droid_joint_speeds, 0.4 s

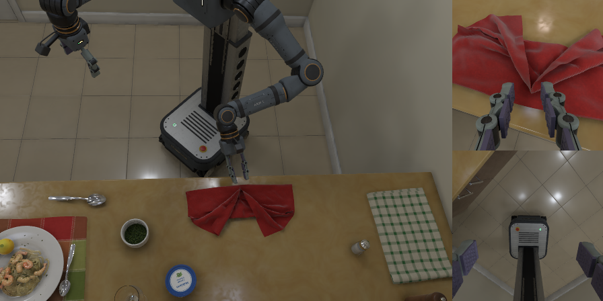R joints 106 -23 11 7 -115 25, 606 27 406, 0 0 -100, 0 -100 0, 106. L joints -21 62 118 8 -85 92, 425 525 74, 32 67 -67, 89 -46 -3, 31. Torso joints 808. Camera 918 759 1295, -39 -24 -89, -66 75 8

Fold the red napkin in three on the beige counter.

[0.00, 0.00, 0.00, 0.00, 0.00, 0.00, 0.00, 0.52, -0.03, -0.44, 0.51, -0.17, -0.21, 0.70, 0.000]
